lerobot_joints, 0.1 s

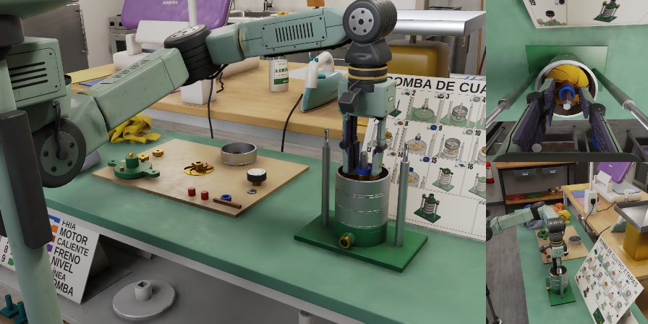R joints 0 105 80 88 76 100 91, 604 -387 159, 0 0 -100, -2 -100 0, 35. Torso joints 618. Base. Camera -210 -719 495, 75 55 -36, 58 -81 -4
{"j1.pos": -0.1, "j2.pos": 104.6, "j3.pos": 80.1, "j4.pos": 88.2, "j5.pos": 75.6, "j6.pos": 100.0, "j7.pos": 90.6, "grip.pos": 29, "t1.pos": 618.3, "forward.pos": 0.0, "left.pos": 0.0, "turn_left.pos": 0.0}

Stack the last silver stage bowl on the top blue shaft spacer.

{"j1.pos": 0.3, "j2.pos": 105.6, "j3.pos": 79.3, "j4.pos": 87.1, "j5.pos": 74.8, "j6.pos": 101.0, "j7.pos": 90.9, "grip.pos": 29, "t1.pos": 618.4, "forward.pos": 0.0, "left.pos": 0.0, "turn_left.pos": 0.0}
